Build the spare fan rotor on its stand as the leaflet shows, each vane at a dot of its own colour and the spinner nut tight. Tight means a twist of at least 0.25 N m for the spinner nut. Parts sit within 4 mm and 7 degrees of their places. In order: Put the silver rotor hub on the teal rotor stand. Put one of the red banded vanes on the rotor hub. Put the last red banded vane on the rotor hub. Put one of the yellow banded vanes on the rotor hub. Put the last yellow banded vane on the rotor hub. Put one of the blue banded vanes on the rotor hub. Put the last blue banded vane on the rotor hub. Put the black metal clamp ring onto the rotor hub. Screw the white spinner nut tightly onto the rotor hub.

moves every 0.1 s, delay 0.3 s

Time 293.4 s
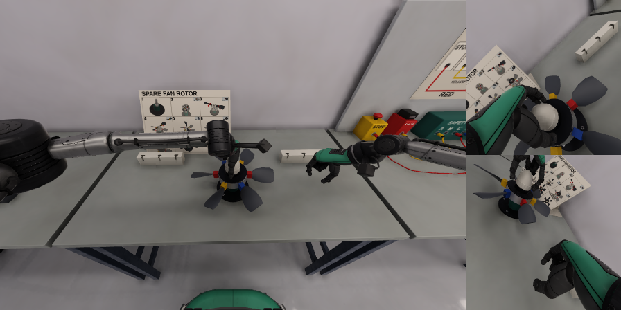C543 R577611338500600499429501570020t515523624i516571626m506544574r490540566l479539560e628535251 L501603342501600500495500400066t515494625i524413626m506413626r490460566l478461559e417544294 E500539

L500500499499457501500e539503507
L500500499499464501500e534493506
L500500499499474501500e527486505
L500499499499485501500
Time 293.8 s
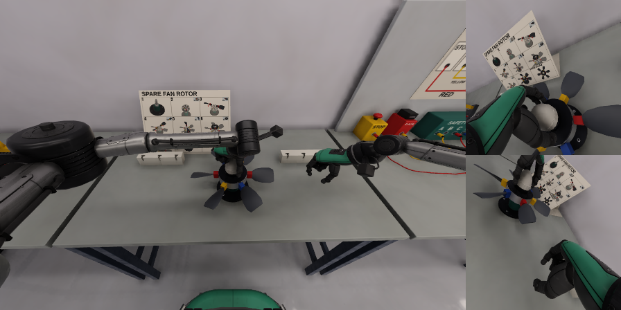C543 R577611338500600499429501570020t515523624i516571626m506544574r490540566l479539560e628535251 L501603342501600500547500412066t515494625i524413626m506413626r490460566l478461559e432548298 E500539

hold
hold
hold
Lt500496500i500504500m500505500
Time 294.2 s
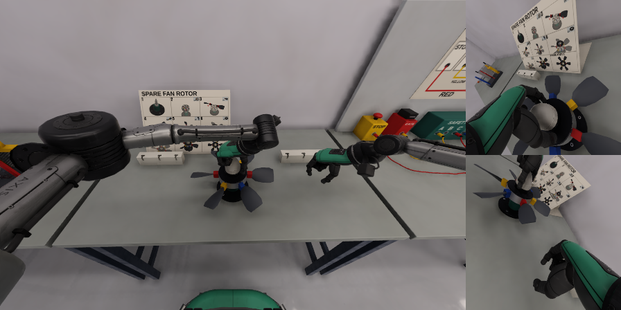C543 R577611338500600499429501570020t515523624i516571626m506544574r490540566l479539560e627535251 L501603342500600500582500443066t515494625i524413626m506413626r490460566l478461559e442544300 E500539

L500500500
Lt500496500i500504500m500505500
Lt500496500i500504500m500505500
Lt500496500i500505500m500505500
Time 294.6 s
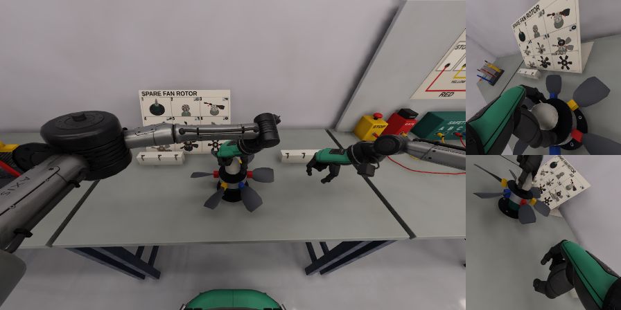C543 R577611338500600499429500570020t515523624i516571626m506544574r490540566l479539560e628535251 L502603342500600500583500444062t515492625i524415626m506416626r490460566l478461559e442544300 E500539

Lt500496500i500505500m500506500
Lt500496500i500505500m500500499
Lt500496500i500505500
Lt500499500i500502500m500502500
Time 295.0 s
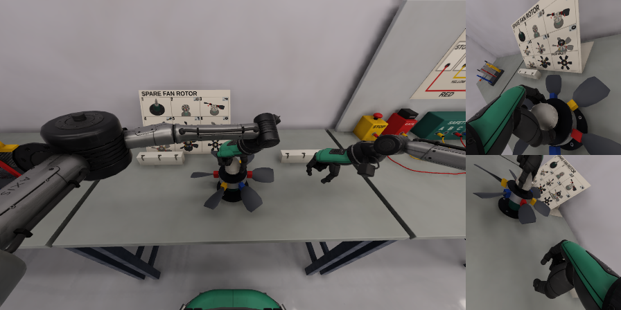C543 R577611338500600499429500570020t515523624i516571626m506544574r490540566l479539560e628535251 L501603342500600500583500443052t515488625i524420626m506421626r490460566l478461559e442544300 E500539

Lt501492499i499505499m500506499r500500499l501500499
Lt501486498i499508499m500509499r500500497l501500497
Lt501483497i499510498m500510497
Lt501482497i499511498m500511498r500500497
Lr500500497l500500498
Ll500500498
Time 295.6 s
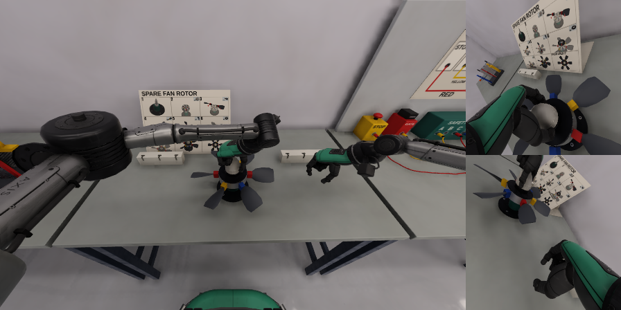C543 R577611338500600499429501570020t515523624i516571626m506544574r490540566l479539560e628535251 L501603342500600500583500443048t515485624i524423626m506422625r490460564l479461558e442544300 E500539

Lr500500497l500499498
Lr499500497l501499498
L500500499500503500500
L500500499500509500500t500483497r500499498l500499498
L500500499500518500500
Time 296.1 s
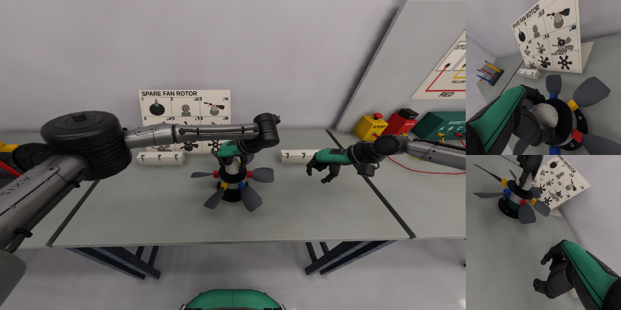C543 R577611338500600499429501570020t515523624i516571626m506544574r490540566l479539560e628535251 L501603342500600500583500444046t515484624i524423625m506423626r491460560l479460554e442544300 E500539

L500501499500527500500
L500501499500532500500r499499499l500499499
L500500499500534500500
L500500499500534500500
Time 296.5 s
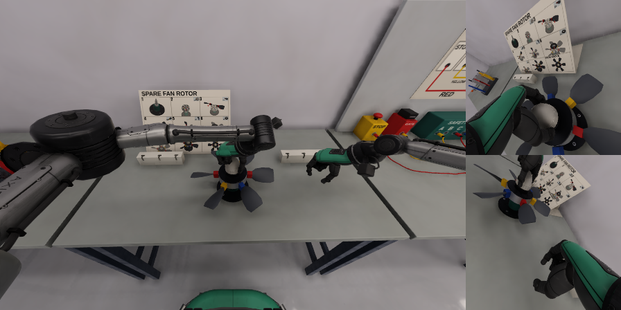C543 R577611338500600499429500570020t515523624i516571626m506544574r490540566l479539560e628535251 L501603342500600500575500434046t515484624i524423625m506423626r490459557l479459552e439544300 E500539

L500501500500534499500r500498499
L500501500500534499500
L500500499500534499500
L500500499500534500500
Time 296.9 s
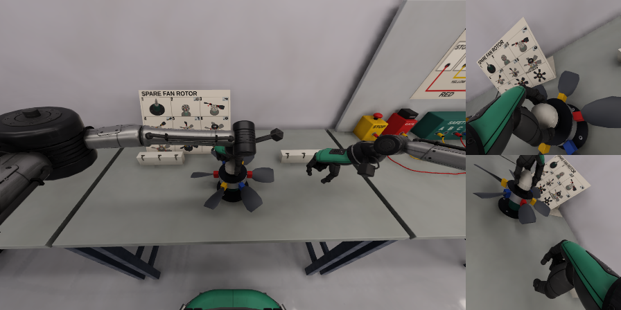C543 R577611338500600499429500570020t515523624i516571626m506544574r490540566l479539560e628535251 L501603342499600500531500405046t515484624i524424625m506423625r490458557l478458551e428541298 E500539

L500501500500534500500
L500501500500535499500
L499500500500534499500
L499500500500534499500
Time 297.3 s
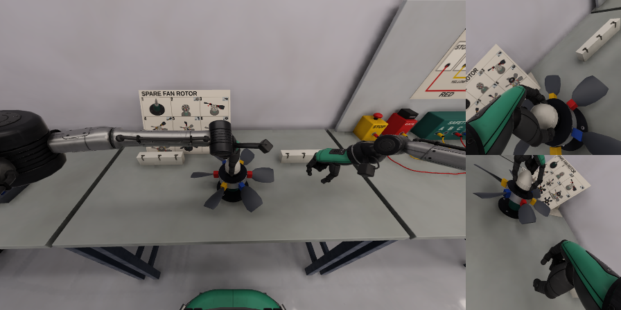C543 R577611338500600499429500570020t515523624i516571626m506544574r490540566l479539560e628535251 L501603342499600500483500401046t515485624i524424625m506423625r490457556l478458551e417541294 E500539

L499501500500534500500
L499501500500534500500
L499500500500534499500
L500500501500534499500
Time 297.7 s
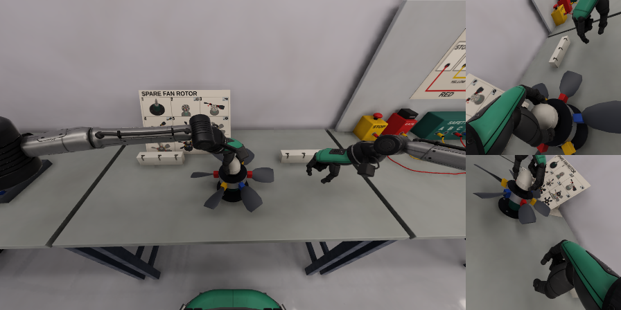C543 R577611338500600499429500570020t515523624i516571626m506544574r490540566l479539560e628535251 L501603342500600500438500421046t515485624i524424625m506423625r490457556l478458551e409541290 E500539

L500501501500534500500
L500501501500534500500
L500501501500534500500i499508499
L500501501500534500500
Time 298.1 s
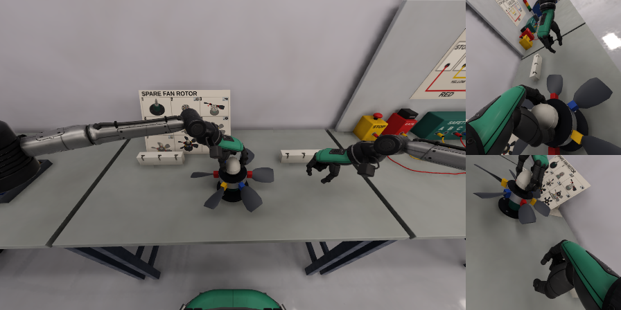C543 R577611338500600499429500570020t515523624i516571626m506544574r490540566l479539560e628535251 L501603342500600501409500459046t515486624i524425625m506424625r490457556l478458551e408542289 E500539

L500501501500535500500
L500501501499535500500
L500501501499535500500
L500501501500534500500
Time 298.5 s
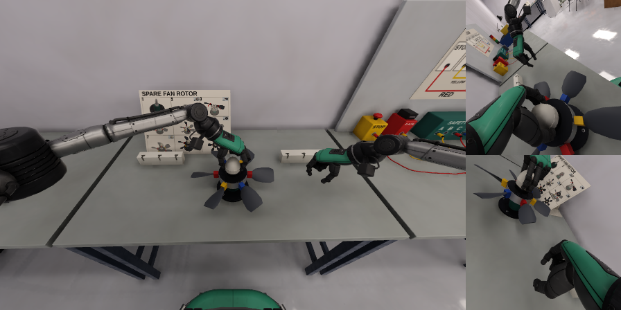C543 R577611338500600499429500570020t515523624i516571626m506544574r490540566l479539560e628535251 L501603342500600501400500506047t516486624i524424625m506424625r490457556l478458551e414547292 E500539

L500501500500534501500
L501501500500534501500t497482497m500509497
L501501501500535501500
L501501501500532501500
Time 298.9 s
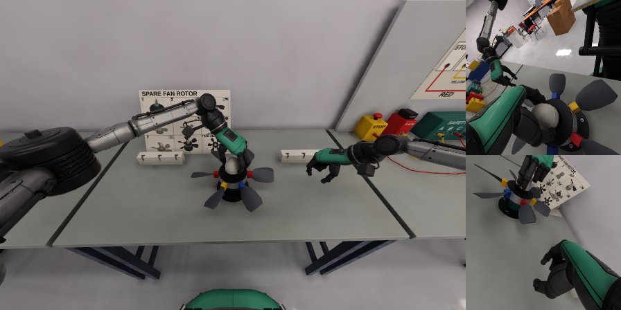C543 R577611338500600499429500570020t515523624i516571626m506544574r490540566l479539560e628535251 L501603342502600501415501552047t517485624i524424625m506424625r490457556l478458551e425550296 E500539

L501500500500525501500
L501500500500517501500
hold
hold
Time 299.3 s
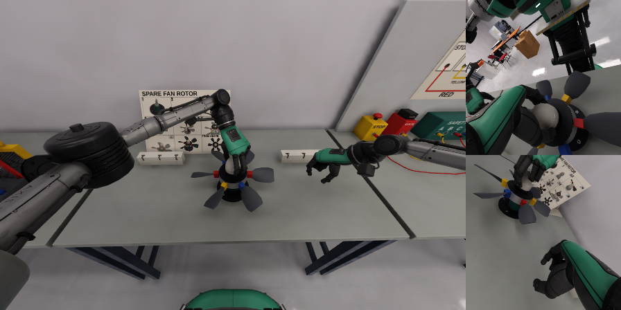C543 R577611338500600499429501570020t515523624i516571626m506544574r490540566l479539560e628535251 L502603343502600500447501585047t517485624i524424625m506424625r490457556l478458551e441549300 E500539

hold
L500500500500500500500
hold
Lt496482497
